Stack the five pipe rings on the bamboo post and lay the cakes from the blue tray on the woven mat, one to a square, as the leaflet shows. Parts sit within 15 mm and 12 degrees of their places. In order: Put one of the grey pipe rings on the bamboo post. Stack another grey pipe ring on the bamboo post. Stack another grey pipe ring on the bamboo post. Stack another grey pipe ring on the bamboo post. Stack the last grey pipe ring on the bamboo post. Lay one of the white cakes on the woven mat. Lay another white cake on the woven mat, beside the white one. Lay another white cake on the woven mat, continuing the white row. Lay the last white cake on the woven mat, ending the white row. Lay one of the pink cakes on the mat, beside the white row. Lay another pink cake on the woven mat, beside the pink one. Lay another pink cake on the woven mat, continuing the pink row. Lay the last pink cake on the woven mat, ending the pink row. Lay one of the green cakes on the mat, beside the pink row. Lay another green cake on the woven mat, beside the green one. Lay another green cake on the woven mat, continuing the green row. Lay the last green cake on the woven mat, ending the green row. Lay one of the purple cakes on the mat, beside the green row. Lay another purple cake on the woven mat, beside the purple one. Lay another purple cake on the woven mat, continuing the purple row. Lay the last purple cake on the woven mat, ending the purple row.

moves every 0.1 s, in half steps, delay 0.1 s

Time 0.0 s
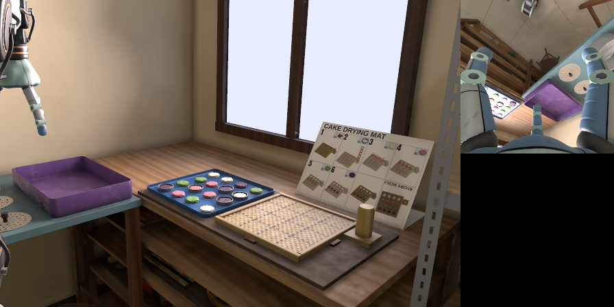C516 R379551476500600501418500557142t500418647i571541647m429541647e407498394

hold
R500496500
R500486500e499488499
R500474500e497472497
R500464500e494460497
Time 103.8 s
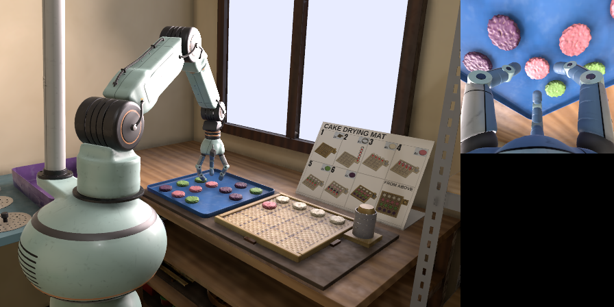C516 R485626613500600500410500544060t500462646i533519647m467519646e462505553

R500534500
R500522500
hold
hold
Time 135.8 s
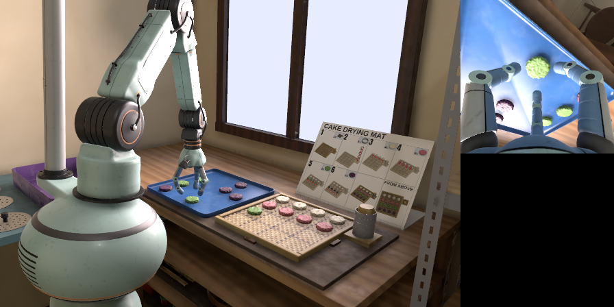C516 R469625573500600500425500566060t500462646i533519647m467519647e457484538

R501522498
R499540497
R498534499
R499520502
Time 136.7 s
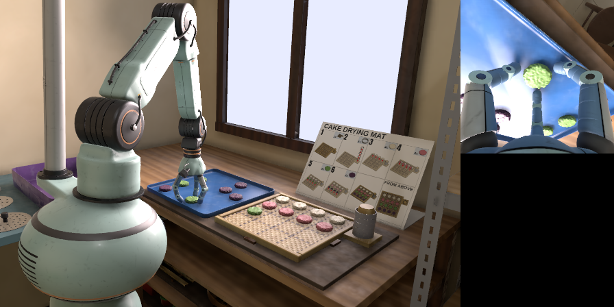C516 R469632573500600500425500566060t500462646i533519647m467519647e459489542

Ri489494500
Rt500512500i489494500m511494500
Rt500502499i495497498m504498498
Rt500505497i491495495m508495496
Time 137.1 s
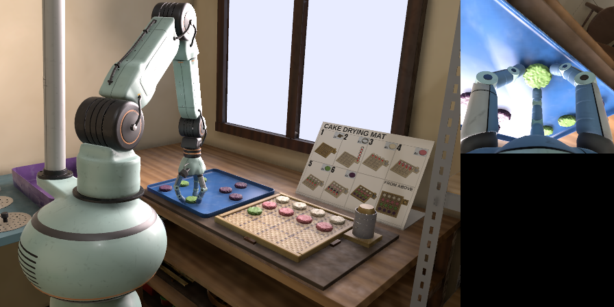C516 R469632573500600500425500566046t500470648i527516649m473516648e459489542

Rt500508496i487492493m512493494
hold
R500496500i488493496
R500484500i488494496
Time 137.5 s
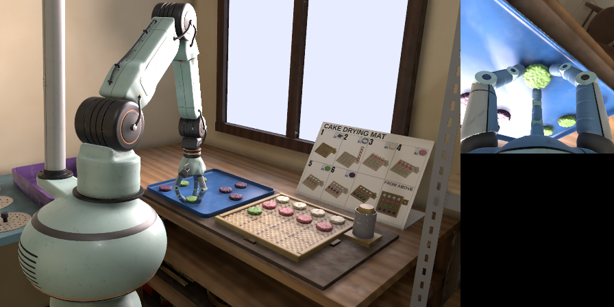C516 R469632573500600500425500566046t500469647i527515647m473515647e459489542

R500470500t500509497
R498458499
R500452500
R500468500
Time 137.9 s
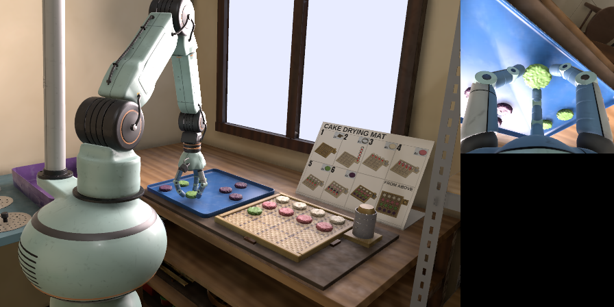C516 R469626573500600500425500566046t500469646i527515647m473515647e457485539

hold
hold
hold
R512500492
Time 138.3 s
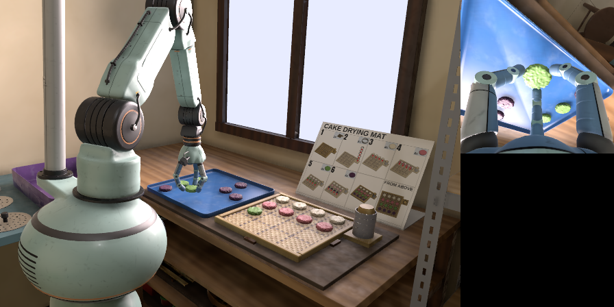C516 R469622573500600500425500566046t500469646i527515647m473515647e456482536

R526498482
R548496472
R568494458
R580494450
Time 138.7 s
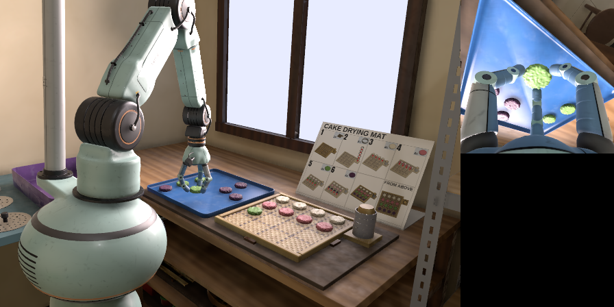C516 R475622569500600500425500566046t500469646i527515647m473515647e460482534

R588496447
R591498444
R589500445
R590500445
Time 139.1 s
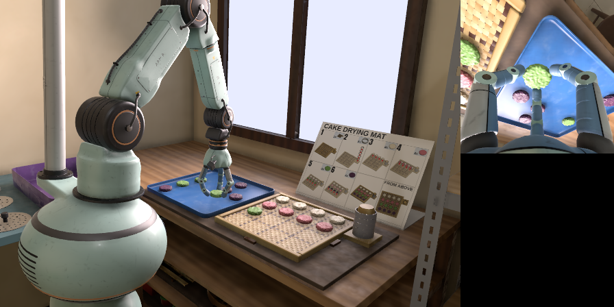C516 R496621556500600500425500566046t500469646i527515647m473515647e473481525

R590500445
R591500444
R589502443500500500500
R589504445
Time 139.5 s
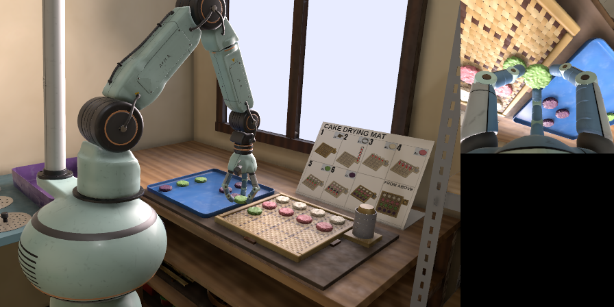C516 R516621543500600500425499566046t500469646i527515647m473515647e483484517

R585510448
R569522456
R549532470
R526532484
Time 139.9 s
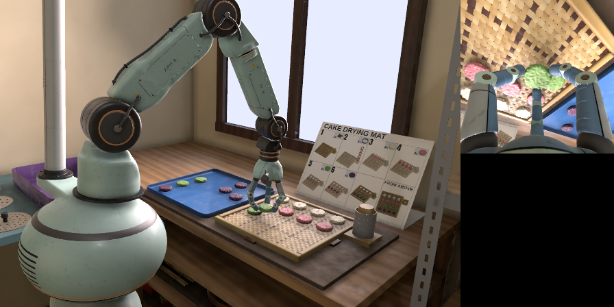C516 R533624533499600500425499566046t500469646i527515647m473515647e492490512

R508526497
R500518500i489493496m512495496
R499510502t500507498i492495497m509496497
Rt500502499i497498499m503499499
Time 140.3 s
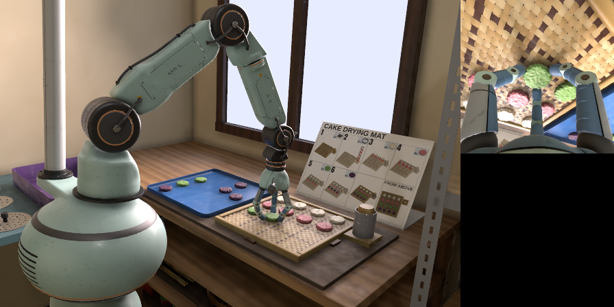C516 R535629532499600500425500566046t500469646i527515647m473515647e495493513

Rt500499500i501501500m499500500
Rt500497500i502502500m497501500
Rt500495500i504503500m495502500
Rt500493500i505503500m494503500
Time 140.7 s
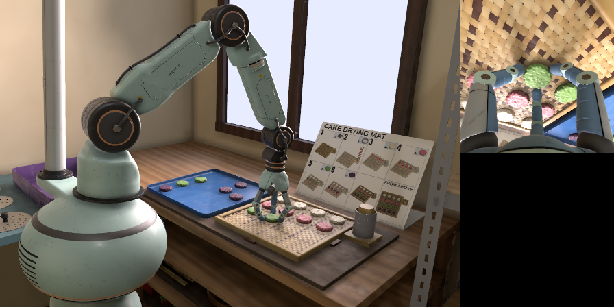C516 R535630532500600500425500566050t500467646i529517647m471516647e495493513

Rt500496500i504502500m496503500
Ri502501500m499502500
hold
hold
R500486500
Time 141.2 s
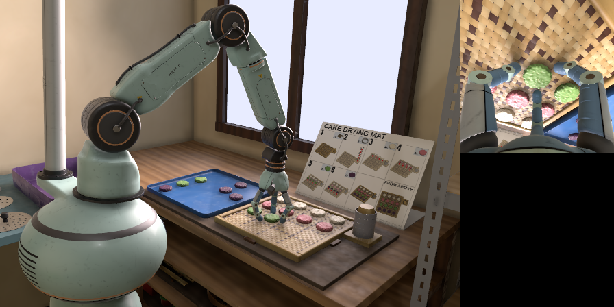C516 R535630532500600500425500566060t500462647i533519647m467519647e495493513

R497472503
R486458520
R472454543
R456466567
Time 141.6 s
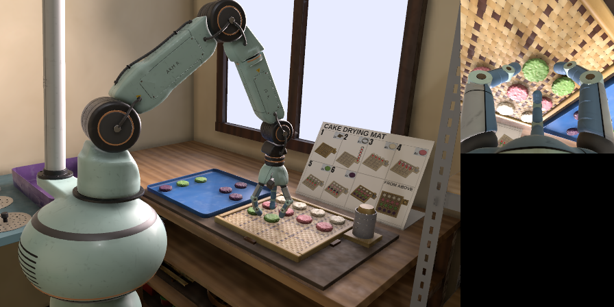C516 R533624534500600500425500566060t500462647i533519647m467519647e491489513

R446482582
R444494588
R443498589
R441500589
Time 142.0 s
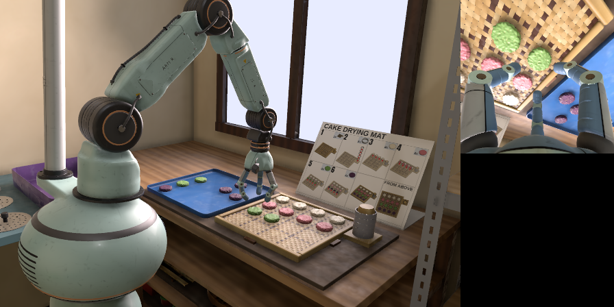C516 R523619550500600500425500566060t500462647i533519647m467519647e483486520

R442500587
R443500589
R444502588
R444500588
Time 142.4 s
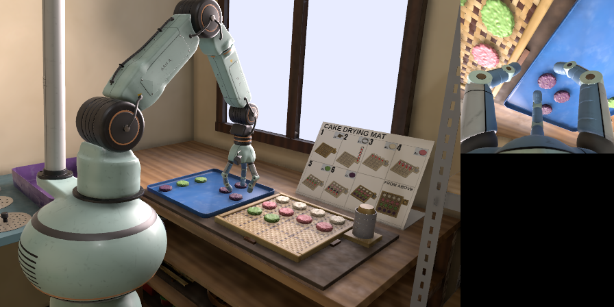C516 R508619572500600500425500566060t500462647i533519647m467519647e474489533

R442500587
R441500589
R444500588
R444500588
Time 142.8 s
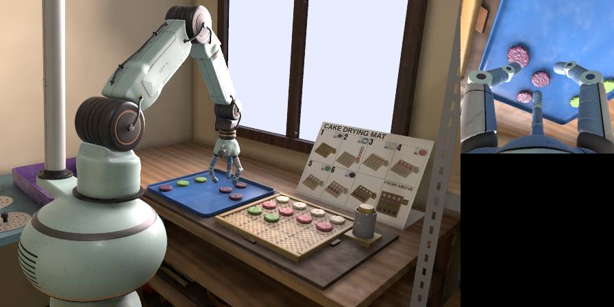C516 R495619592500600500425500566060t500462647i533519647m467519647e467493542

R444502588
R443504589
R442510587
R447518580
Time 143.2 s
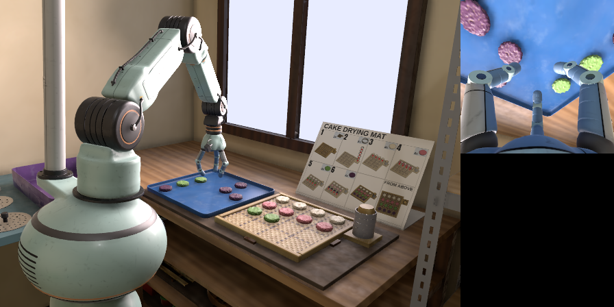C516 R484619609500600500425500566060t500462647i533519647m467519647e461499549

R455522570
R467522551
R480518529
R491510512
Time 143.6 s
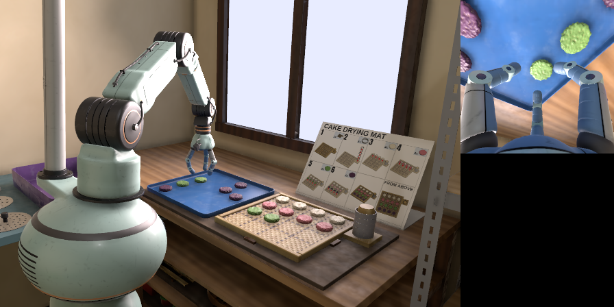C516 R474624625500600500425500566060t500462647i533519647m467519647e456510558

R499502504
R500500500500500500500
hold
R500504500
R500520500
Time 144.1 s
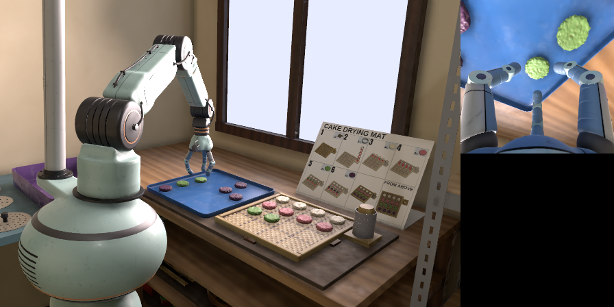C516 R473625626500600500425500566060t500462647i533519647m467519647e455511559

R500538500
R500534500
R500522500
R500508500
